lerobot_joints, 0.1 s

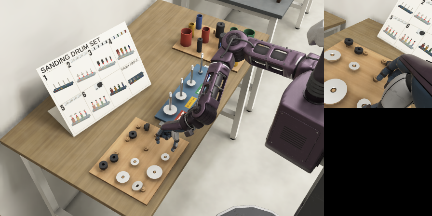R joints 88 1 -115 109 32 -63 128, 412 183 84, -4 37 -93, 99 17 2, 32, tips 12 9 105, 12 69 105, 5 37 62, -9 34 56, -18 33 50. Torso joints 730. Base. Camera -72 744 1107, 44 -50 -74, -75 -66 0
{"j1.pos": 88.1, "j2.pos": 1.4, "j3.pos": -115.0, "j4.pos": 108.6, "j5.pos": 31.6, "j6.pos": -63.0, "j7.pos": 128.3, "grip.pos": 39, "thumb_x.pos": 12.3, "thumb_y.pos": 8.7, "thumb_z.pos": 104.5, "index_x.pos": 12.3, "index_y.pos": 69.4, "index_z.pos": 105.2, "middle_x.pos": 5.4, "middle_y.pos": 36.5, "middle_z.pos": 62.5, "ring_x.pos": -8.6, "ring_y.pos": 33.8, "ring_z.pos": 55.6, "little_x.pos": -18.1, "little_y.pos": 32.9, "little_z.pos": 50.1, "t1.pos": 730.1, "forward.pos": 0.0, "left.pos": 0.0, "turn_left.pos": 0.0}

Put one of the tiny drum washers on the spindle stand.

{"j1.pos": 83.9, "j2.pos": 0.6, "j3.pos": -116.9, "j4.pos": 105.7, "j5.pos": 27.1, "j6.pos": -62.3, "j7.pos": 129.3, "grip.pos": 39, "thumb_x.pos": 12.4, "thumb_y.pos": 8.0, "thumb_z.pos": 104.5, "index_x.pos": 12.3, "index_y.pos": 69.5, "index_z.pos": 105.2, "middle_x.pos": 5.4, "middle_y.pos": 36.6, "middle_z.pos": 62.2, "ring_x.pos": -8.6, "ring_y.pos": 33.8, "ring_z.pos": 55.7, "little_x.pos": -17.9, "little_y.pos": 33.0, "little_z.pos": 50.2, "t1.pos": 730.8, "forward.pos": 0.0, "left.pos": 0.0, "turn_left.pos": 0.0}
